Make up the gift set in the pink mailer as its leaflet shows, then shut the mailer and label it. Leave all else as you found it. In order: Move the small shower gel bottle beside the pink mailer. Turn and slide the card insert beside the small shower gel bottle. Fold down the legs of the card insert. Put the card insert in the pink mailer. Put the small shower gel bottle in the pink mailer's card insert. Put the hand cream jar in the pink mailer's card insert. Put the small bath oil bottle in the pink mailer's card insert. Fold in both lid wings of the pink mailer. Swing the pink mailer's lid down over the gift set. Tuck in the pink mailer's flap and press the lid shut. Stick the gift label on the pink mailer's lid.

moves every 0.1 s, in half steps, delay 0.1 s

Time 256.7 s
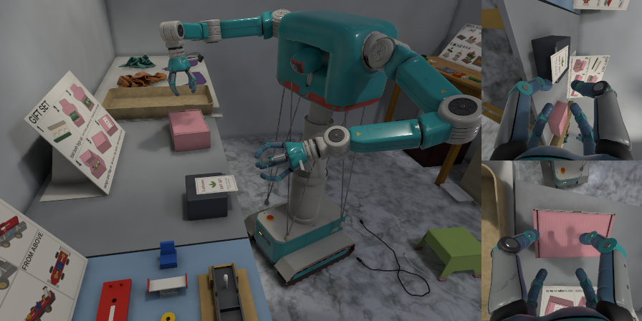C532 R444601543515599492454500411071t500453624i538500623m500537623r461500623e470558611 L518614436407537500476440424042t500528623i528500623m500472623r472500623e637572428

R493496496500504502500t500509500i495500500m500495500r511500500
Rt500512500i495500500m500495500r506500500
Rt500512500i496500500r504500500
Rt500502499i495500499m500495499r505500499
Rt500505498i489500497m500489497r511500497
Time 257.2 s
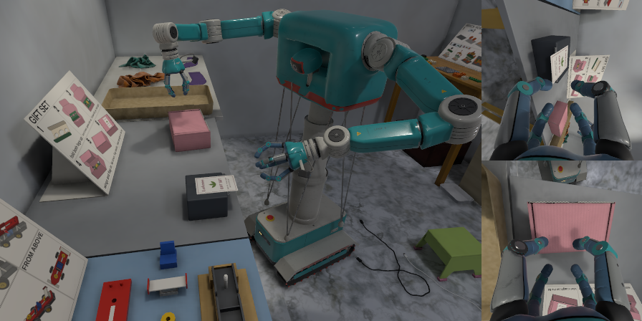C532 R443601542514599492452500412047t500468623i529500623m500529623r472500623e470557610 L518614436407537500476440424042t500528623i528500623m500472623r472500623e637572428

Rt500503499i498500499m500498499r503500499 L494506500498502500500
Rt500508499i494500499m500495499r506500498 L480522495
Rt500501501i504500502m500505502r495500502 L467536492500502500500
Rt500501500i500500501m500500501r499500500 L460544490500502500500
Rt500499501i505500501m500505501r495500501 L458538490500502500500
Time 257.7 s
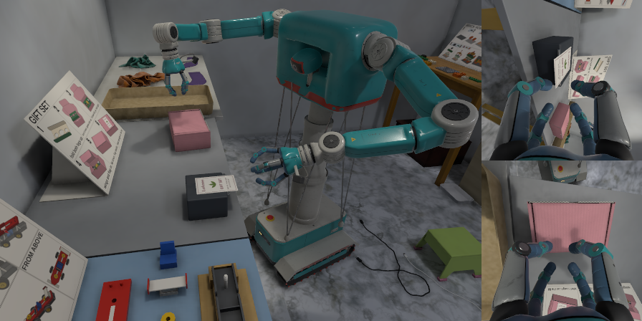C532 R443601542514599492452500412040t500472623i525500623m500525623r475500623e470557610 L512622435407537502475440424042t500528623i528500623m500472623r472500623e630578429

L463528493500502500500
Rr497500501 L466514496
L468506496
L466502496
L468502498
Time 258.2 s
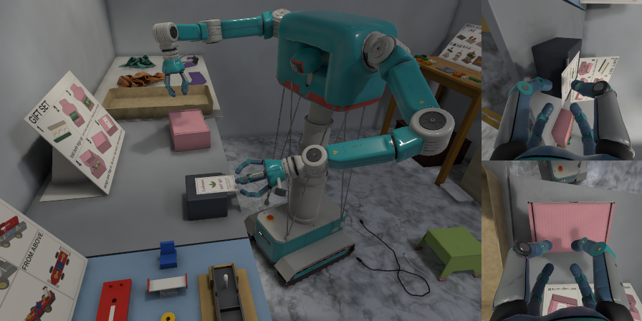C532 R443601542514599492452500412043t500472623i528500623m500528623r472500623e470557610 L502627433407537503474440425042t500528623i528500623m500472623r472500623e620582429

L475500500
L490498501
hold
hold
hold
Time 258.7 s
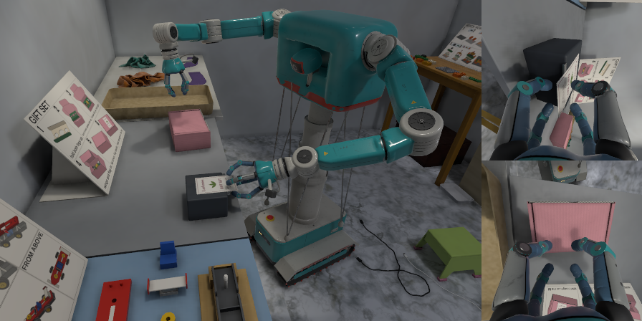C532 R443601542514599492452500412043t500472623i528500623m500528623r472500623e470557610 L499627433407537503474440425042t500528623i528500623m500472623r472500623e616582429

Lt500495500i496500500m500505500r506500500
hold
Lt500495500i496500500m500505500r506500500
Lt500495500i496500500m500505500r506500500
Lt500495500i496500500m500505500r506500500
